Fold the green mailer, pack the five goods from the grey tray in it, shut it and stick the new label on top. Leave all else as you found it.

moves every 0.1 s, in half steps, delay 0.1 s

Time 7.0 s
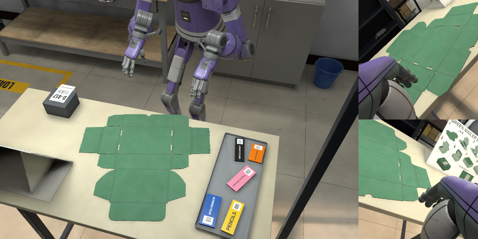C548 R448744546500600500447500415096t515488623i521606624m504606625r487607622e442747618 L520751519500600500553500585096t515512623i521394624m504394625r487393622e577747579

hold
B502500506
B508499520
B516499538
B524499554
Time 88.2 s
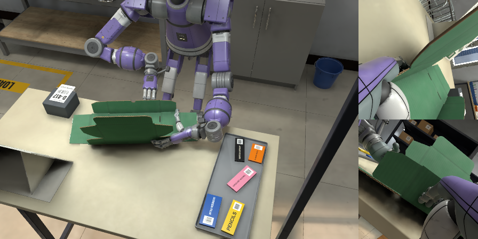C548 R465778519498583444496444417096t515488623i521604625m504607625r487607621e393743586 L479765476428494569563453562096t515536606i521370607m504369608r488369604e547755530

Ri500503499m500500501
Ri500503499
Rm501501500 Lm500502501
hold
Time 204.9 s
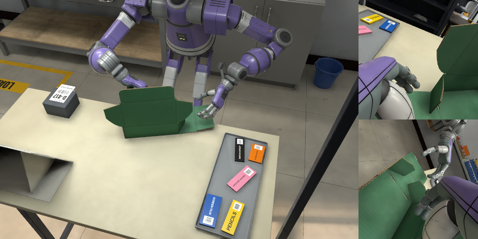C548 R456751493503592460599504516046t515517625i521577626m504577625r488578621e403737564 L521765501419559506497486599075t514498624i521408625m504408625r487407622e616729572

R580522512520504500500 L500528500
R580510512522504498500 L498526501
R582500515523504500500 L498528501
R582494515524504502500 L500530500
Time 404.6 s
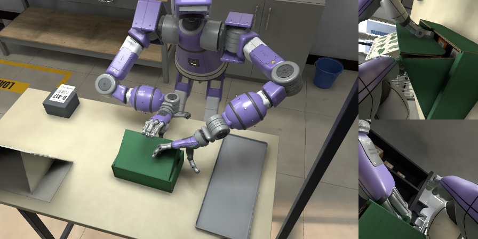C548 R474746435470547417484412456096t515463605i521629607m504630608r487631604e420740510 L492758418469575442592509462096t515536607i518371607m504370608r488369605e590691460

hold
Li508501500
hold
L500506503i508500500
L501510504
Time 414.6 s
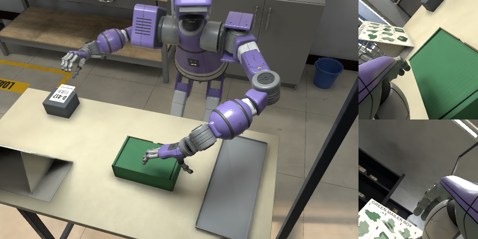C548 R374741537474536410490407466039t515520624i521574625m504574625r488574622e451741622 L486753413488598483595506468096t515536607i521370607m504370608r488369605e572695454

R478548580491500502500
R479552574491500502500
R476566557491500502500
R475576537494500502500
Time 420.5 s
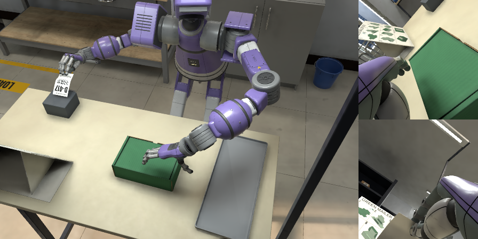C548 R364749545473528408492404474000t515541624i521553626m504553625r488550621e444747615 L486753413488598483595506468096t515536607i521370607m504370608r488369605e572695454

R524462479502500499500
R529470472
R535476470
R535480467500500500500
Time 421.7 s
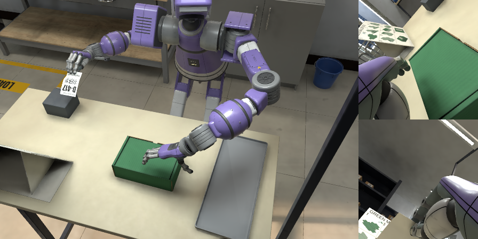C548 R380736530473530409491405471000t514541624i521553626m504553625r488550621e454743621 L486753413488598483595506468096t515536607i521370607m504370608r488369605e572695454

hold
hold
Re504512492
Re507522487
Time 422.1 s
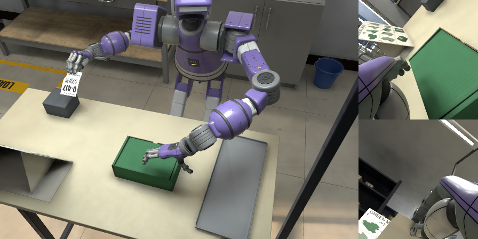C548 R380736530473530408491405471000t514541624i521553626m504553625r488550621e454743621 L486753413488598483595506468096t515536607i521370607m504370608r488369605e572695454

R500500497503500500500e508522484
R505500484e500510490
R510500464e491502495
R516500442503500498500e482504493
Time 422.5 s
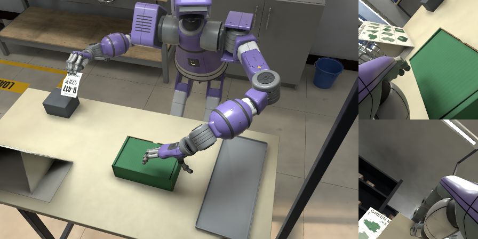C548 R381736527473531409491405470000t514541624i521553626m504553625r488550621e454747618 L486753413488598483595506468096t515536607i521370607m504370608r488369605e572695454

R519500430504500499500
R522498424504500499500
R524498423504500499500
R527498424506500498500
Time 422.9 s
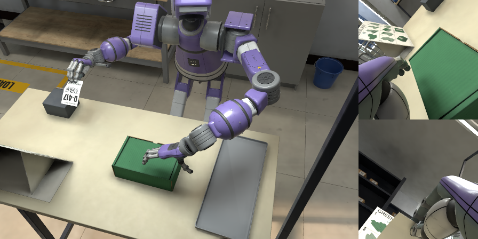C548 R385736514474534410490406468000t514541624i521553626m504553625r488550621e451748616 L486753413488598483595506468096t515536607i521370607m504370608r488369605e572695454

R528500425
R531500426504500499500
R533502429504500499500
R539502432
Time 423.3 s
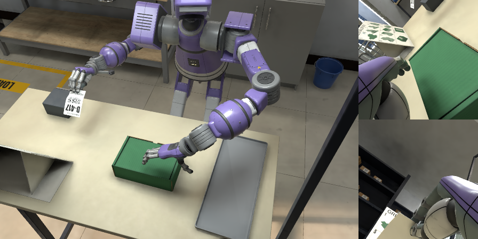C548 R391736498474537411489407464000t514541624i521553626m504553625r488550621e443750612 L486753413488598483595506468096t515536607i521370607m504370608r488369605e572695454

R544504433t500507497i500493497
R548504435503500500500
R549504436
R552504440
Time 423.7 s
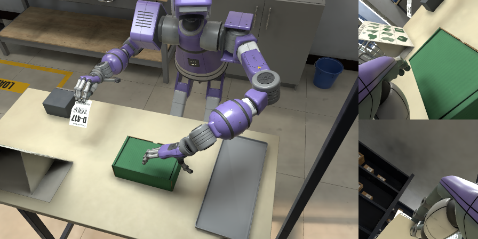C548 R401737483474539412489408463000t514541624i521551625m504553625r488550621e437755604 L486753413488598483595506468096t515536607i521370607m504370608r488369605e572695454

R555504440i500495498
R557504443
R557504446
R556506449
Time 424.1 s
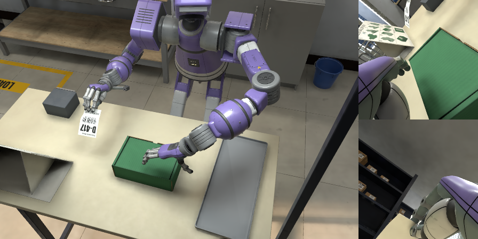C548 R411738472474539412489408463000t514541624i522551625m504553625r488550621e436760596 L486753413488598483595506468096t515536607i521370607m504370608r488369605e572695454

R561506448e506528449
R563508451e514528449
R566508454e524530449
R567508456e535530450
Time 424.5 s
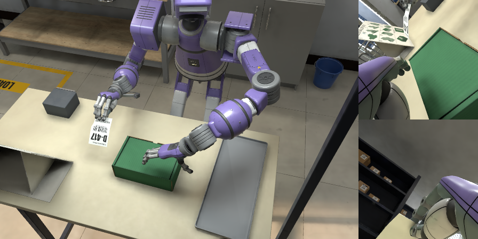C548 R424740462474539412489408463000t514541624i522551625m504553625r488550621e438766585 L486753413488598483595506468096t515536607i521370607m504370608r488369605e572695454

R567508459499500498500e543528451
R570510463
R571510468500500500500
R572510469500500500500e555516467
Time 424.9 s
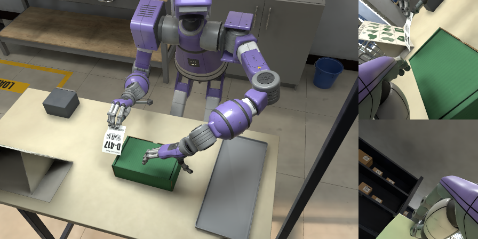C548 R440742453473538412489408463000t514541624i522551625m504553625r488550621e451773574 L486753413488598483595506468096t515536607i521370607m504370608r488369605e572695454

R574510471498502501500e544512469
R575512472e534508471
R573514474e526508472
R573516474e518506471
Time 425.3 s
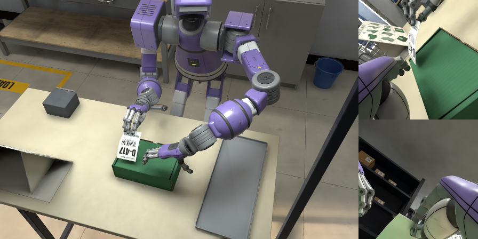C548 R455744447472538412489407464000t514541624i522551625m504553625r488550621e459776567 L486753413488598483595506468096t515536607i521370607m504370608r488369605e572695454

R570514476e507504467
R558512480e495502471
R542510485t501508498i499495498m501497498e489500476
R521506494e489500486
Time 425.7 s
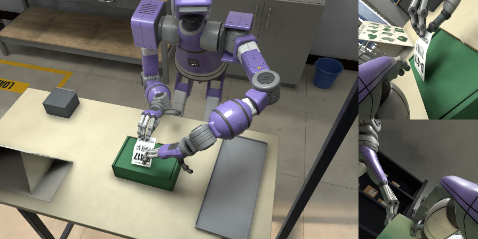C548 R466746443472537412489407464000t514541624i522551625m504553625r488550621e460776562 L486753413488598483595506468096t515536607i521370607m504370608r488369605e572695454

R507502499e494500495
Re497500500
hold
Re493498498
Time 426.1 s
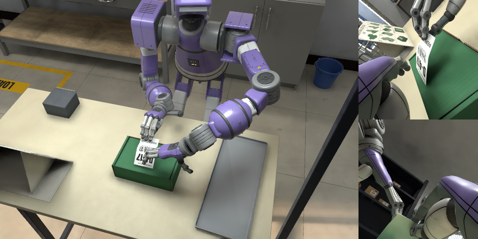C548 R468747442472538412489407464000t515541624i521552625m504553625r488550621e459776560 L486753413488598483595506468096t515536607i521370607m504370608r488369605e572695454

Re458494485
Re421488467
Re406480457
Re408472453
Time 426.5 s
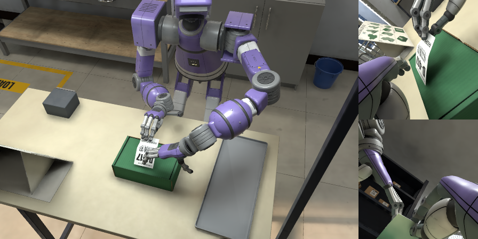C548 R468747442472537412489407464000t515541624i521552625m504553625r488550621e446774555 L486754413488598483595506468096t515536607i521370607m504370608r488369605e572695454

R500500500500500500500e414466448
Re422460444
Re427456442
Re436452441
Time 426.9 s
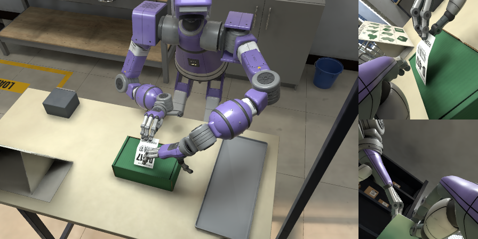C548 R468747442472537411489407465000t515541624i521552625m504553625r488550621e433768547 L486753413488598483595506468096t515536607i521370607m504370608r488369605e572695454

Re443450440
Re452448441
Re471462459
hold
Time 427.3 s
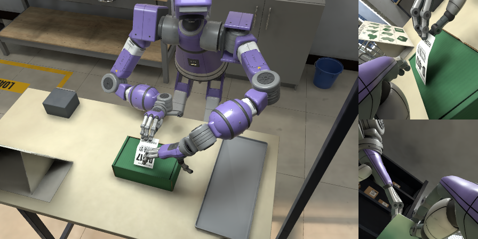C548 R468747442472537411489407465000t515541624i521552625m504553625r488550621e420758535 L486753413488598483595506468096t515536607i521370607m504370608r488369605e572695454

hold
R500502500
R499504496500502500500
R498508491500504500500t502507498
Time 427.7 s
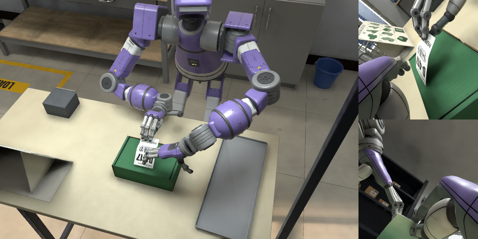C548 R468747442472537412489407464000t515541624i521552625m504553625r488550621e419756533 L486753413488598483595506468096t515536607i521370607m504370608r488369605e572695454

R499512493500504500500
R499514496
R500516503
R502516509502500499500
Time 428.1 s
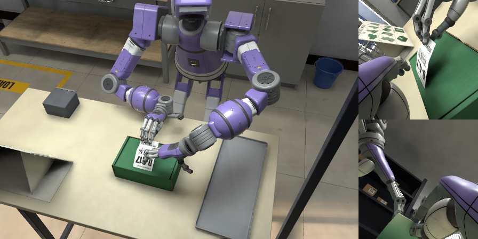C548 R468750441470537412488407465000t515541624i521552625m504553625r488550621e421757533 L486753413488598483595506468096t515536607i521370607m504370608r488369605e572695454

R504520512504500499500
R505520514504500499500
R504524512506500498500
R504526512506500498500e499502506
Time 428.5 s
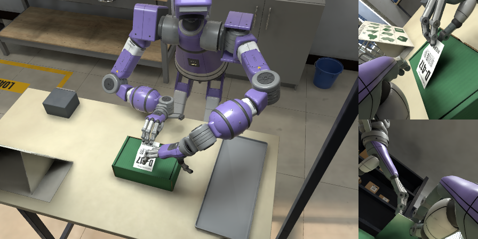C548 R468754444470540413487408462000t515541624i521552625m504553625r488550621e421758535 L486753413488598483595506468096t515536607i521370607m504370608r488369605e572695454

R502524509506500498500
R502520506506500498500
R501520504506500498500
R502516503
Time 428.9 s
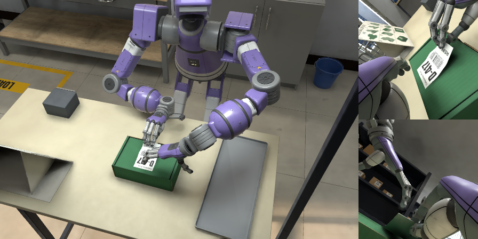C548 R469759445471544415486410458000t515541624i521552625m504553625r488550621e421759536 L486753413488598483595506468096t515536607i521370607m504370608r488369605e572695454

R501510502
R501504502502500499500
hold
hold
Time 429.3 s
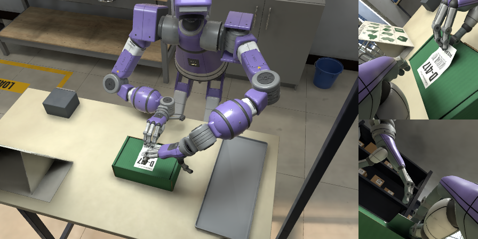C548 R469760446472545416485411457000t515541624i521552625m504553625r488550621e422760537 L486753413488598483595506468096t515536607i521370607m504370608r488369605e572695454

L493516511504500499500
L488530520509500495500
L484540525512500496500
L484538522510500497500e480510498
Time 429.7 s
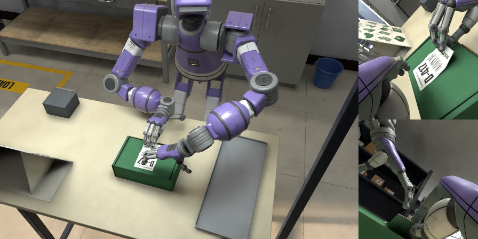C548 R469760446472546416485411457000t515541624i521552625m504553625r488550621e422760537 L484758417490599488595506469096t515536607i521370607m504370608r488369605e569697453

L489540516
L493542511503498498500
L498536507
L498520501500500500500
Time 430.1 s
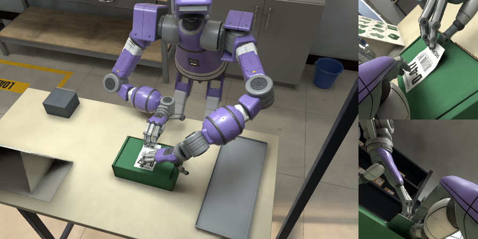C548 R469760446472546416485411457000t515541624i521552625m504553625r488550621e422759537 L482766419491599491595506470096t515536607i521370607m504370608r488369605e567700453

L500512500
L500508500
L500506500
L500506500
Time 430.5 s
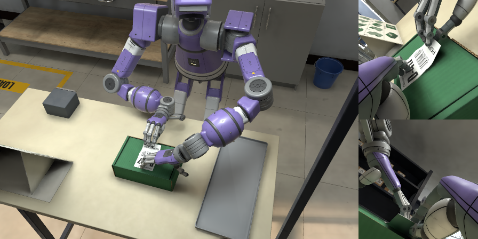C548 R469760446472545416485411457000t515541624i521552625m504553625r488550621e422759537 L482768419491599491595506469096t515536607i521370607m504370608r488369605e567702453

L500506500
hold
Lm500501501
Li501500500
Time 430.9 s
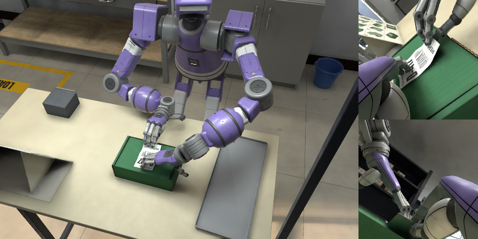C548 R469760446472545416485411457000t515541624i521552625m504553625r488550621e422759537 L482769419490599491595507469096t515536607i521370607m504369608r488369605e567702453

Rt501506498i499496498m500498499
R499498498t500502500i500499500m500499500 Li501501501
R499496498t500499500i500501500m500501500r500501500 Lm500501502
R500496500t500498500i500501500m500501500r500502500
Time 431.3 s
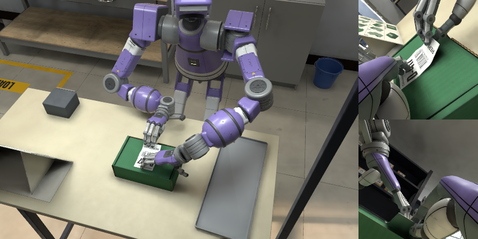C548 R469760446472545416485411457000t515541625i521553625m504553625r488550621e422759537 L482769419490599491595507469096t515536607i521370607m504369608r488369605e567702453

Rt500501500i500499500m500499500r500499500 Lm500502502
R502500506t500500499i501500500m500501500r500501500
R504498515t500498500i500502500m500503500r500503500
R507498522t500492500i500509500m500508500r500511500
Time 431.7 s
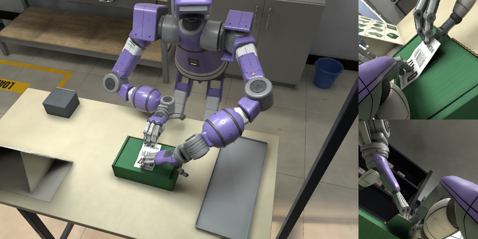C548 R469760446472546416485411457000t515539624i522553626m504554625r488551621e422759537 L482769419490599491595507469096t515536607i522371607m504369608r488369605e567702453

R508496527t500496500i499504500m500502500r500505500 Li499500500
R509494531t500492499i500507500m500506500r500508500
R509492534t500496499i500502500m500502500r500503500 Lm499503501
R505488532t500493499i500506500m500506500r499507500e495502509
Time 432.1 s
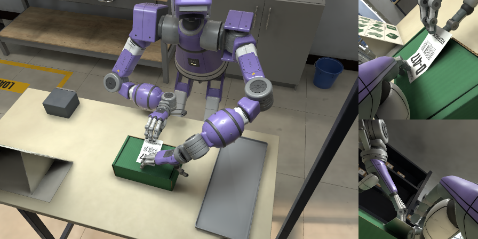C548 R471759453472546416485411457015t515531624i521561625m504561625r488561621e422760541 L482769420490599491595507469096t515536607i521370607m504369608r488369605e567702453

R499484528504500499500i500503500m500503500r499504500
R493478531507500499500t500492500i500507500m500507500r500507500
R487472535508500497500i500504500m500504500r500504500
R481468538508500497500t500492500i500506500m500506500r500506500
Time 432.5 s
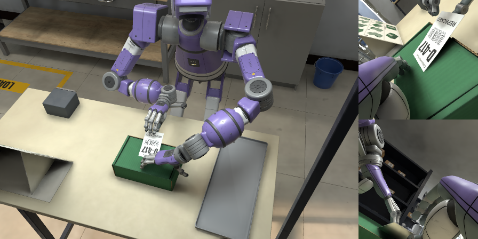C548 R471755459472548417485413454027t515524624i521566625m504566625r488567621e420760542 L482769420490599491595507469096t515536607i521370607m504369608r488369605e567703453

R476468534510500497500
R475470530510500497500t500493500i500505500m500506500r500505500
R480478520
R491490507503502500500t501497500 Lm499503502
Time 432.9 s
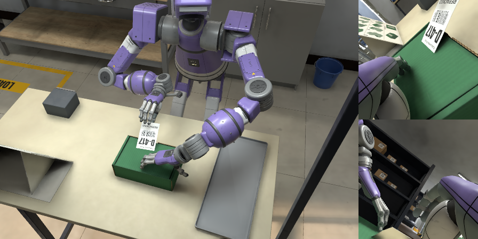C548 R466749466474555420483416448041t515516624i521572625m504573625r487573621e415757547 L482769420490599491595507469096t515536607i521370607m504369608r488369605e567702453

R497498500t501500500r500501500e498496494
Re498496494
Rt500502501
Rt500503501
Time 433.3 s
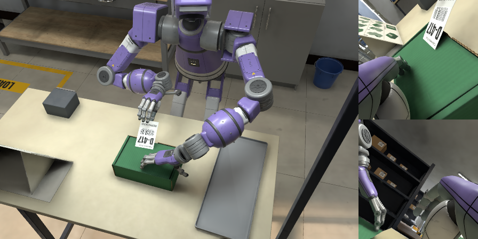C548 R465748467473555421483416448043t516515624i521573625m504574625r487574621e414756547 L482769420490599491595507469096t515536607i521370607m504369608r488369605e567702453

Ri500497500m500498500r500498500 Lm499504502
R499504498499498498500t500506500m500496500r500497500
R499508498t499508500i500495500m500495500r500495500
R499512498t499505500i500495500m500495500r500495500 Lm500504502
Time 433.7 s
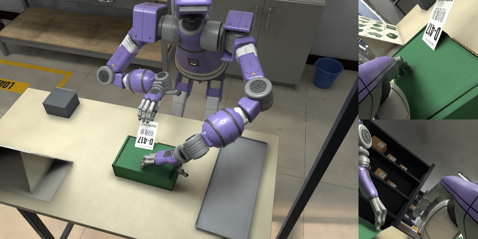C548 R465748466474555421482416448036t516520625i521571625m504571625r487572621e413755547 L482769420490599491595507469096t515536607i521370607m504370608r488369605e567702453

R500512497t500506500i500493500m500494500r500493500
R500510497t500510500m500493500r500495500
R500510497t500505500i500495500m500495500r500495500
R499510498t500505500i500495500m500495500r500495500
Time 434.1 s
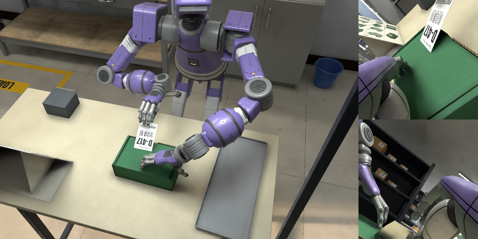C548 R465751466474555420482416448018t515530625i521563626m504563625r487564621e413756548 L482769420490599491595507469096t515536607i521370607m504370608r488369605e567702453

R499510498t500505500i500495500m500495500r500495500
Ri500494500m500495500r500495500
Rt500505500i500494500m500495500r500495500
Rt500505500i500494500m500495500r500495500
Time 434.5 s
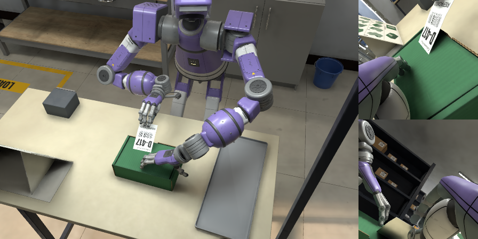C548 R465752466474555420482416448008t515535625i521557626m504558625r487558621e413756549 L482769420490599491595507469096t515536607i521370607m504370608r488369605e567702453

Rt500505500i500494500m500495500r500495500
Rt500506500m500495500r500495500
Rt500502499m499500500r500494500 Lm500504503
Rt500506497i499496498m500500499r500495500 L502502499
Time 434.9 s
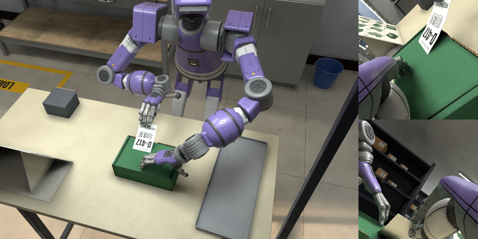C548 R465752466474555420482416448000t515539625i522552626m504553626r487552622e413756549 L482769420490599491595507469096t515536607i521370607m504370608r488369605e567702453

R500492497497500500500t500507497i499495498 L502496499
R502484493492500503500t501509497i499495498m500497499r500497500 L500488500
R506476485488502504500t501508498m500496499 L500476500
R508474478485502504500r500499500 L499464498500502500500m500499499
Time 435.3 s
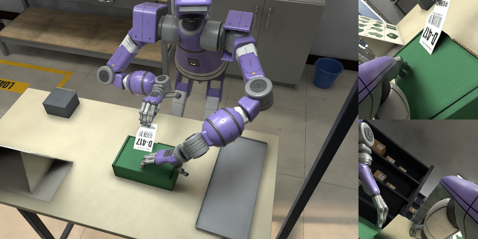C548 R466749464473551418484414452000t515540624i521551626m504553625r487547622e414756547 L482766420491599491595506469096t515536607i521370607m504373611r488369605e567701453

R508476471485502504500i500494498 L498456494m500497498
R507484464488500504500e508502468 L500460490m500497498e494476499
R507490459490500503500e509500465 L499468488
R505494458492500503500 L498476491
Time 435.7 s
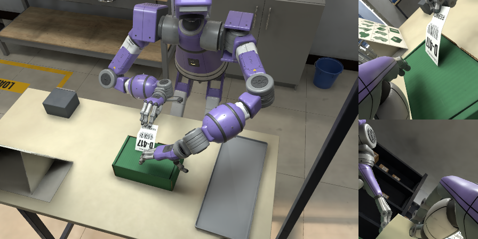C548 R467745458471543415485410460000t515540624i521551626m504553625r487547622e416757543 L482759418490599491595506468096t515536607i521370607m504371609r488369605e567698453

R505498458492500503500 L499486496
R505502458494500502500
R503504458
R500506457
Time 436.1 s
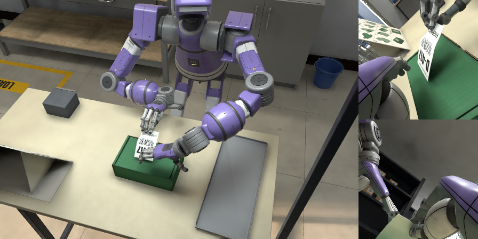C548 R468745449470538413487408464000t515540624i521551626m504553625r487547622e419757537 L482756417490599491595506468096t515536607i521370607m504370609r488369605e567696453

R500508464
R499506476e502494483
R499502486
hold
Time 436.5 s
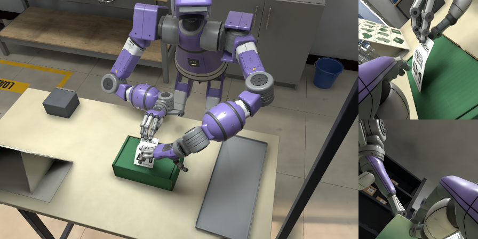C548 R468746442470538413487408464000t515540624i521551626m504553625r487547622e420757532 L482756417490599491595506468096t515536607i521370607m504370609r488369605e567696453

hold
hold
R499506498498504501500
R499512496498508501500
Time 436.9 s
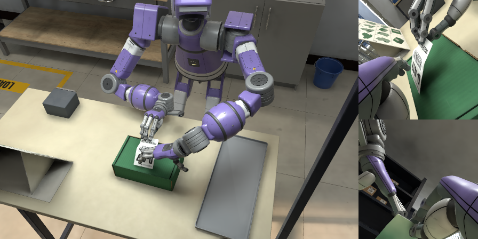C548 R468746442470538413487408464000t515540624i521551626m504553625r487547622e420757532 L482757417490599491595506468096t515536607i521370607m504370609r488369605e567696453

R499516496
R500516497
R502516503502500499500
R503516508
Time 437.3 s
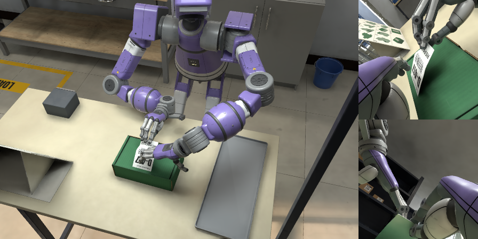C548 R468749441467538413486407465000t515540624i521551626m504553625r487547622e422758532 L482757417490599491595506468096t515536607i521370607m504370609r488369605e567696453

R504518512504500499500
R504522515504500499500
R505524514506500498500
R503524510506500498500
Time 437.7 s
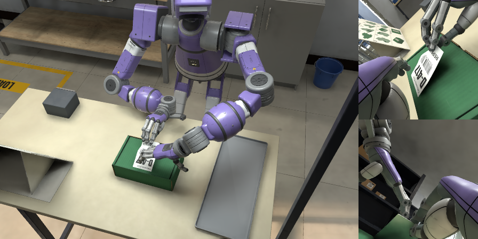C548 R468754444467540415485408463000t515540624i521551626m504553625r487547622e423760534 L482757417490599491595506468096t515536607i521370607m504370609r488369605e567696453

R503524508506500498500
R502524506506500498500
R502520503e500500500
R502516503503500498500
